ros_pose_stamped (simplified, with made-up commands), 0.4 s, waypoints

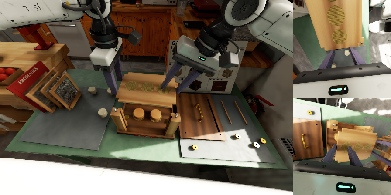R 427 -56 248, 2 34 -94, 4 94 34, 48. L 434 153 235, 1 4 -100, -100 4 -1, 61. Base. Head 6 53. Camera 144 7 548, 60 6 -80, 10 -99 0
right_pose: {position: {x: 0.4266, y: -0.0557, z: 0.2481}, orientation: {x: 0.022, y: 0.985, z: 0.173, w: 0.005}}
right_gripper: {position: 0.0475}
left_pose: {position: {x: 0.4338, y: 0.1530, z: 0.2345}, orientation: {x: -0.693, y: 0.720, z: 0.012, w: 0.016}}
left_gripper: {position: 0.0612}
base: {forward: 0.0000, left: 0.0000, turn_left: 0.000}
head: {pan: 0.100, tilt: 0.919}

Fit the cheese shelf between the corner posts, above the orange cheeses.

right_pose: {position: {x: 0.4246, y: -0.0533, z: 0.2241}, orientation: {x: 0.004, y: 0.981, z: 0.191, w: 0.005}}
right_gripper: {position: 0.0465}
left_pose: {position: {x: 0.4271, y: 0.1392, z: 0.2102}, orientation: {x: -0.702, y: 0.712, z: 0.001, w: 0.005}}
left_gripper: {position: 0.0609}
head: {pan: 0.099, tilt: 0.919}
